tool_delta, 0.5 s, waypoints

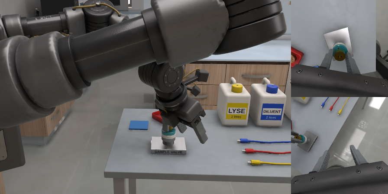R 118 351 676, 41 85 33, 62 0 -78, 60. L 79 448 919, 0 100 0, -52 0 -85, 36. Camera 537, 0 35 94, 100 0 0

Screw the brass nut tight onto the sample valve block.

R500500500 L500501500500500376500
